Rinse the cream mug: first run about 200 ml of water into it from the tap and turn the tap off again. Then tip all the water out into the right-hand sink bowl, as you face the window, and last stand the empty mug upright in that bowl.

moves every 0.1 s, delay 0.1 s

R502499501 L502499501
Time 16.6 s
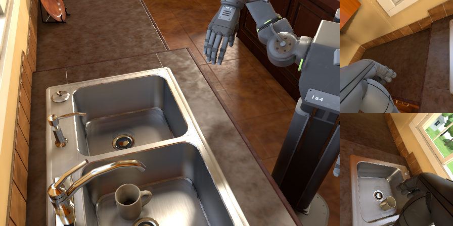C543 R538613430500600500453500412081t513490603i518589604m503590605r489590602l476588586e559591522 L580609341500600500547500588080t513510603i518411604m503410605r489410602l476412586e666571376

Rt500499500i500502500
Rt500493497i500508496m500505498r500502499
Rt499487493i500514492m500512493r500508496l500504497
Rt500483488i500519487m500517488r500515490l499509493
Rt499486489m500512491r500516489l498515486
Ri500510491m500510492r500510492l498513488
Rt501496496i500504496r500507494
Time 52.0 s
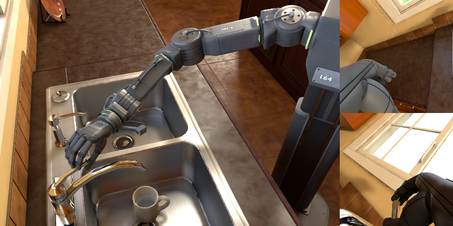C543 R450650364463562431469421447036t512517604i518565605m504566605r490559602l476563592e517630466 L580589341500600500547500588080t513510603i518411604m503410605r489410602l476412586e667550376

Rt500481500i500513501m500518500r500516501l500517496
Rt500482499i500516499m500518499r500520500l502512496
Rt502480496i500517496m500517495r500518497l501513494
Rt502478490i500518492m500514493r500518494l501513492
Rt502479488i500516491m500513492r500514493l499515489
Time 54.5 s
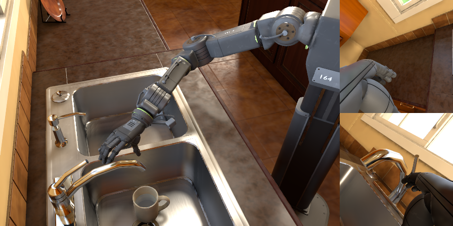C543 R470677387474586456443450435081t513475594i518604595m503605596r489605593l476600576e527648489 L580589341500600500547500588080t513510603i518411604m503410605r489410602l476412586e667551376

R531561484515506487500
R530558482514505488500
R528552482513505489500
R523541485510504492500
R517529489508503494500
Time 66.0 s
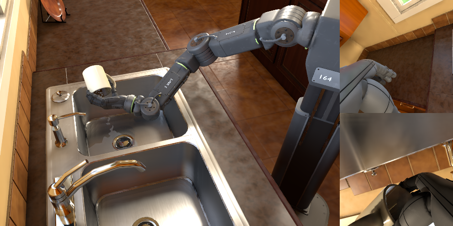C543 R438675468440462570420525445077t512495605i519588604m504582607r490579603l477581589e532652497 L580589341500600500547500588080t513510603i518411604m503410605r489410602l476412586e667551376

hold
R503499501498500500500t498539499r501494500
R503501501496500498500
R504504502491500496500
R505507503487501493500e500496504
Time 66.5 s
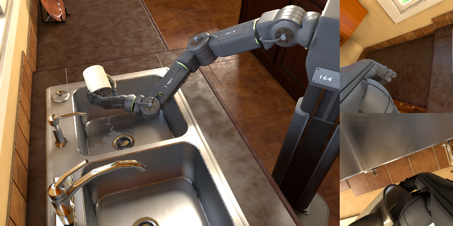C543 R439675468439465571421525444077t512496605i519588604m504582607r490579603l477581589e532652497 L580589341500600500547500588080t513510603i518411604m503410605r489410602l476412586e667551376

R506510504483501491500
R506512505480501490500
R506513505478501489500
R506514505477501489500
R507514505477501489500
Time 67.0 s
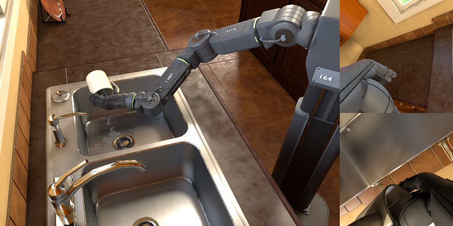C543 R440681470437491577423521440077t512496605i519588604m504582607r490579603l477581589e533650500 L580589341500600500547500588080t513510603i518411604m503410605r489410602l476412586e667550376

R507514505477501489500t499539499i498477504m500484499r501493501
R507514505477501489500
R506513504476502489500
R506513504476502489500
R506513504476502489500m500485499r501495500
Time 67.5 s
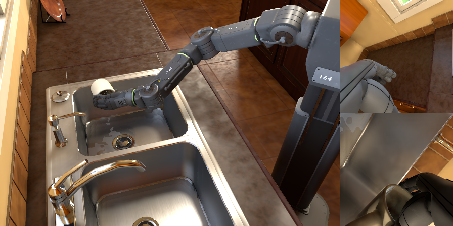C543 R442689472440524576425514436077t514495605i519589604m504581607r490579604l477581589e535650504 L580589341500600500547500588080t513510603i518411604m503410605r489410602l476412586e667550376

R505512504477502490500
R505511504477502490500
R505510503476502491500
R504509503476503491500
R504508503476503492500
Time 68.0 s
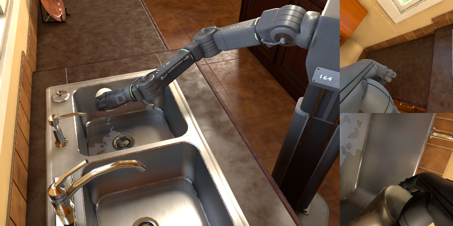C543 R443694473447552566425506435077t513495605i519589604m504581607r490579603l477581589e538650508 L580589341500600500547500588080t513510603i518411604m503410605r489410602l476412586e667551376

R504508503476504492500
R504509503476504492500e504500506
R504509503476504492500
R504509504476504491500
R504509504476504491500
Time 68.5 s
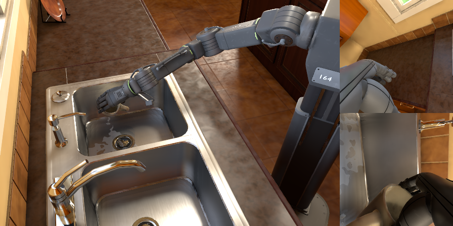C543 R445700473458579545421493439077t513495605i519589604m504581607r490579603l477581589e541651510 L580589341500600500547500588080t513510603i518411604m503410605r489410602l476412586e667551376

R504509504476504491500
R504509504476504492500
R504510504476504492500t497539499r501494500
R504509504476504492500
R504510504476503492500
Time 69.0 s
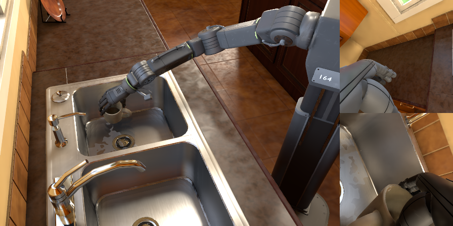C543 R446705474471594519417485446077t512495605i519589604m504581607r490579603l477581589e542651512 L580589341500600500547500588080t513510603i518411604m503410605r489410602l476412586e667551376

R504510504476504492500
R503511504477504493500
R503512504480504493500
R503515503485503495500
R503517502490502497500
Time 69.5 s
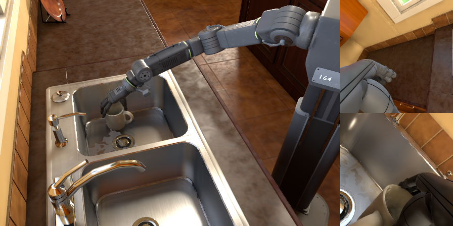C543 R447710474481598494413480455077t511495605i519588604m503581607r490579603l477581589e543651513 L580589341500600500547500588080t513510603i518411604m503410605r489410602l476412586e667551376

R502516501494501498500
R502513500
R502509500t500539499i497478503r501493501
R502505500
hold
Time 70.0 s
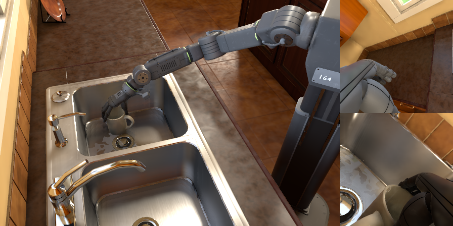C543 R447716474485598485412479458076t511495605i518587604m503581607r490579603l477581589e543655509 L580589341500600500547500588080t513510603i518411604m503410605r489410602l476412586e667551376

hold
R501501500500500500500
hold
hold
hold
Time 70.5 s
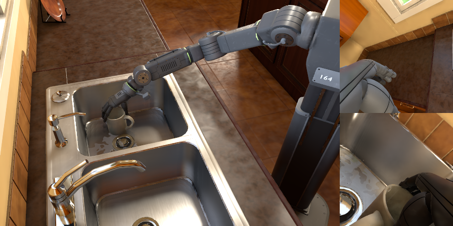C543 R447717474484598485412479458076t511496605i518587604m503581607r490579603l477581589e543655509 L580589341500600500547500588080t513510603i518411604m503410605r489410602l476412586e666551376

R501498500500500500500
hold
hold
hold
hold
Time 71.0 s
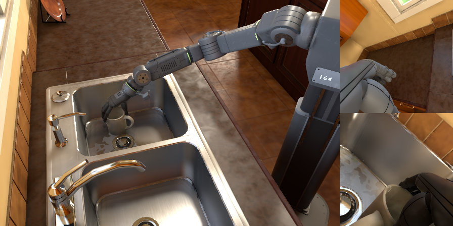C543 R447717474484597485412479458076t511496605i518587604m503581607r489579603l477581589e543655509 L580589341500600500547500588080t513510603i518411604m503410605r489410602l476412586e666551376

Rt501539499i498480503m501484499
hold
hold
hold
hold
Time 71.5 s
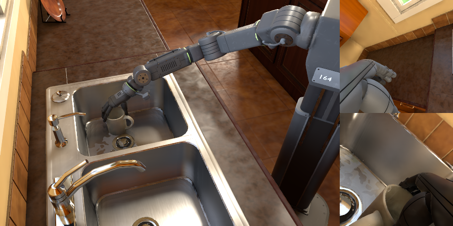C543 R447717474484597485412479458076t512496605i518587604m503581607r489579603l477581589e543655509 L580589341500600500547500588080t513510603i518411604m503410605r489410602l476412586e666551376

hold
hold
hold
Rt500522502i499489503m501491500r500497500
Rt500502500i500499500m500499500r500499500l500501500
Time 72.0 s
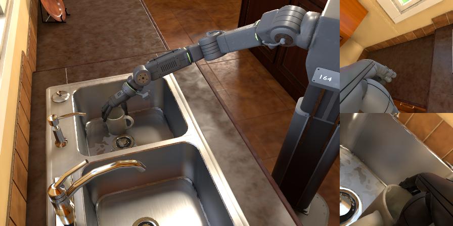C543 R447717474484597485412479458076t512495605i518587604m503581607r489579603l477581589e543655509 L580589341500600500547500588080t513510603i518411604m503410605r489410602l476412586e667551376

Rt500499500i500500501m500501500r500501500
Rt500499500i499500500m500502500r500502500l500502499
Rt500499500i500501500m500502500r500503500l500502499
Rm500502500r500503500l500502499
Rt500494497i500504497m500508497r500510498l500508495
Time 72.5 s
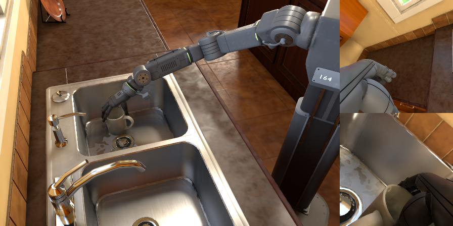C543 R447717474484597485412479458081t512490603i518592603m503584607r489582603l477583588e543655509 L580589341500600500547500588080t513510603i518411604m503410605r489410602l476412586e667551376

Rt499489494i499508495m500513495r500513496l500511493
Rt499488493m500511495r501512495
Rt501495497i499504498r500508496l499506495
Ri500499500
R502497501m500501499r500502499
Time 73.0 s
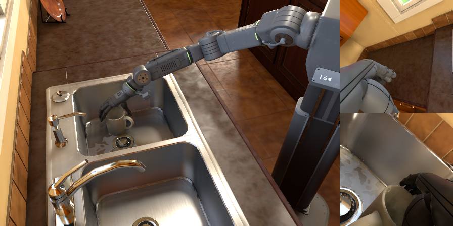C543 R447717474484598485412479458081t512480598i518599599m503597601r489597598l477594581e543655509 L580589341500600500547500588080t513510603i518411604m503410605r489410602l476412586e666551376

R502492501
R502483501l500500501
R504472501
R506462501499500501500
R509453502498500503500
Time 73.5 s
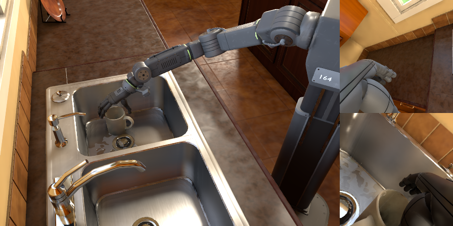C543 R447711474484597485412479458081t513481598i518597599m503598601r489598598l476595580e543653511 L580589341500600500547500588080t513510603i518411604m503410605r489410602l476412586e666551376

R513446503497500504500
R517441504497500506500
R520438505497500507500l500501499
R520439505497500508500
R519444505497500507500e524505513
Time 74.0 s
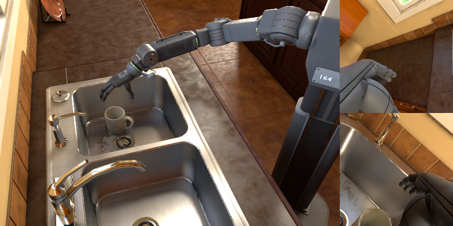C543 R452691476478596482413472459081t513481598i518597599m503598601r489598598l476595581e549648521 L580589341500600500547500588080t513510603i518411604m503410605r489410602l476412586e666551376

R516454505497500506500e520508508
R513465504
R509477503498500503500
hold
hold
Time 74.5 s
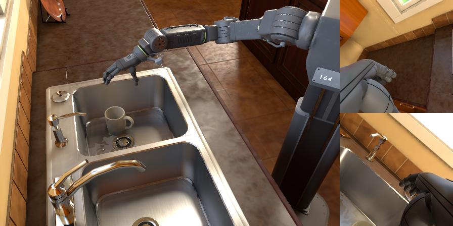C543 R457676477471593479415465460081t513481598i518597599m503598601r489598598l476595581e557649525 L580589341500600500547500588080t513510603i518411604m503410605r489410602l476412586e666551376

Rl500501499
hold
hold
hold
hold
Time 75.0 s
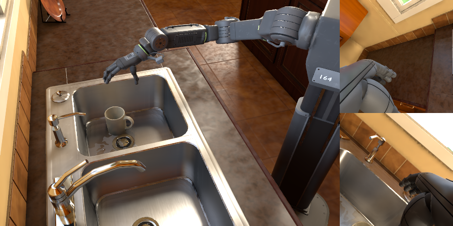C543 R457675477471593478415464461081t513481598i518597599m503598601r489598598l477594581e557649526 L580589341500600500547500588080t513510603i518411604m503410605r489410602l476412586e666551376

R501499500
hold
hold
hold
hold
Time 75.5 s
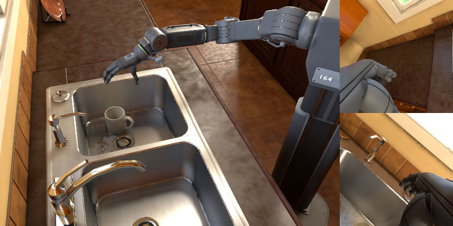C543 R457675477471593478415464460081t513481598i518597599m503598601r489598598l477594581e557649526 L580589341500600500547500588080t513510603i518411604m503410605r489410602l476412586e666551376

hold
hold
hold
hold
hold
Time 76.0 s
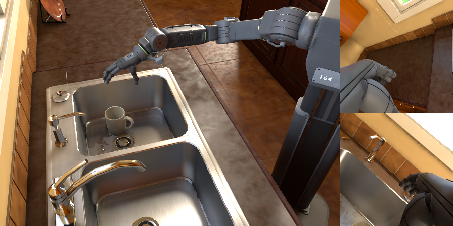C543 R457675477471593478415464460081t513481598i518597599m503598601r489598598l477595581e557649526 L580589341500600500547500588080t513510603i518411604m503410605r489410602l476412586e666551376

hold
hold
hold
hold
hold
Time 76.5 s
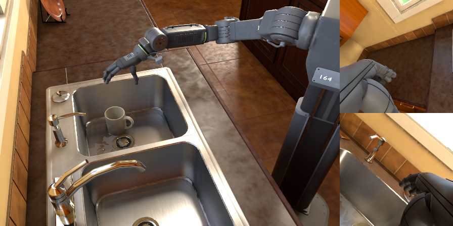C543 R457675477471593478415464460081t513481598i518597599m503598601r489598598l477595581e557649526 L580589341500600500547500588080t513510603i518411604m503410605r489410602l476412586e666551376

done
